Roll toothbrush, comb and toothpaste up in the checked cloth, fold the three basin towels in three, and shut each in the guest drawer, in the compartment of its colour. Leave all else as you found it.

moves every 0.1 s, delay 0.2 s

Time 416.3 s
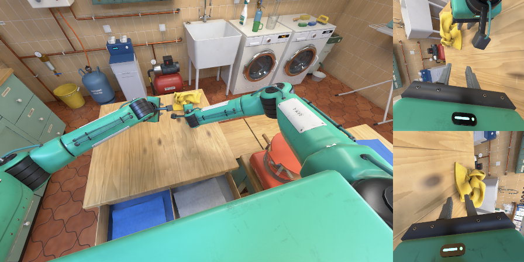C551 R485666422476553581485415551030e571585349 L456638396511567573490574434036e384599290

R500499500
R501499500 L500499500
hold
hold
hold
R498500504500500500505
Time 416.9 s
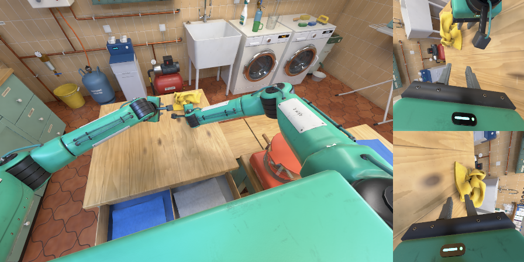C551 R485666422476553581485415551030e571585349 L456638397511567573490574434036e384599290

R496502510
R495505514500500500497 L500499499
R494506516
R495505516
R495502514
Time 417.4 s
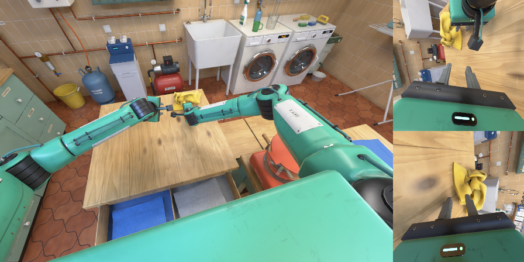C551 R484668427476553581485415551032e568587349 L456638397511567573490574434036e384599290

R497501512
R497499510
R497499510
R497499510
R497499508
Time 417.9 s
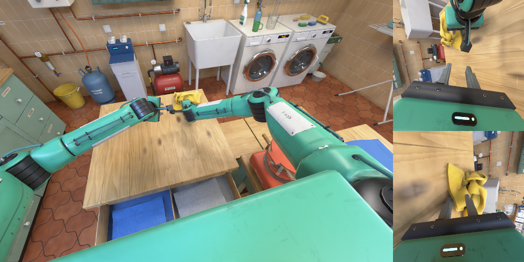C551 R481669435476553581485415551032e562589349 L456638397511567573490574434036e384599290

R498498506
hold
R500499500
hold
hold
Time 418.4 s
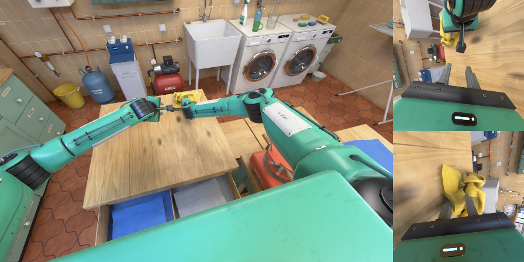C551 R480669439476553581485415551032e558590348 L456638396511567573490574434036e384599290

R500498499501500500490
R500499499501500500490
R500499498500500500490
R501498498500500500490
R501498499500500500494
R500499499500500500494
